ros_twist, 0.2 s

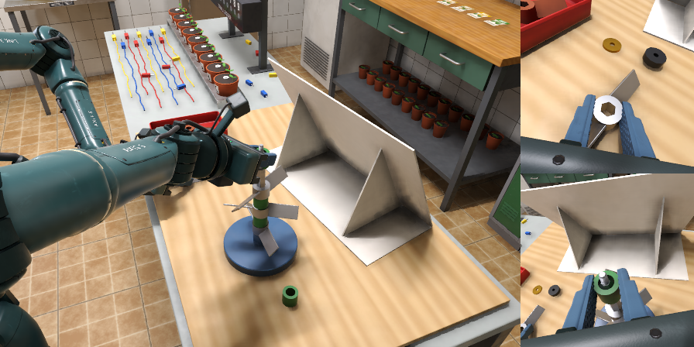R 564 193 246, 59 64 -50, 73 -68 0, 25. L 390 406 29, 60 55 -58, 68 -74 0, 29. Camera 525 -356 656, 5 77 -63, 100 -6 0

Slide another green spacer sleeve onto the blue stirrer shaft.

right_twist: {linear: {x: -0.004, y: 0.001, z: -0.049}, angular: {x: 0.00, y: 0.00, z: 0.00}}
right_gripper: {position: 0.000}
left_twist: {linear: {x: 0.000, y: 0.000, z: 0.000}, angular: {x: 0.00, y: 0.00, z: 0.00}}
left_gripper: {position: 0.000}
